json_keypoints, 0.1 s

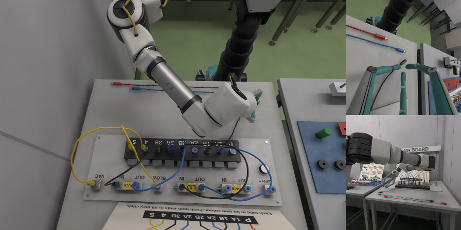R 447 -94 60, -38 55 -75, 48 80 35, 16, tips 0 -14 200, 12 7 200, -13 7 200. Base. Camera 762 -381 654, -43 0 -90, 3 100 -1
{"arm": {"points": [492.1, -160.2, 149.6, 438.2, -108.9, 53.8, 455.5, -80.0, 66.3], "thumb": [0.0, -14.4, 199.6], "index": [12.4, 6.9, 199.6], "middle": [-12.8, 7.2, 199.7]}, "base": [0.0, 0.0, 0.000]}

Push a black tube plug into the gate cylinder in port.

{"arm": {"points": [487.2, -153.2, 119.3, 430.6, -97.4, 27.5, 449.8, -68.9, 40.3], "index": [13.1, 7.6, 199.9], "middle": [-13.1, 7.4, 199.8]}, "base": [0.1, 0.0, 0.000]}
